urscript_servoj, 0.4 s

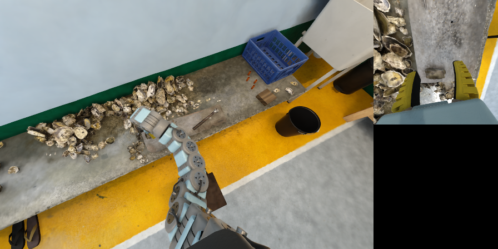R joints -35 7 29 22 58 -37 113, 609 90 95, -1 0 -100, -98 -19 1, 74. Torso joints 9. Base. Camera 271 -23 902, 33 -15 -93, -41 -91 0
servoj([-0.6040, 0.1195, 0.5042, 0.3873, 1.0090, -0.6403, 1.9641])
rq_move(51)
set_torso([0.009])
set_base([0.000, 0.000, 0.0000])

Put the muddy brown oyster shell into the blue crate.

servoj([-0.7686, 0.1152, 0.4970, 0.3366, 0.9408, -0.5965, 2.1062])
rq_move(28)
set_torso([0.010])
set_base([0.000, 0.000, -0.0004])
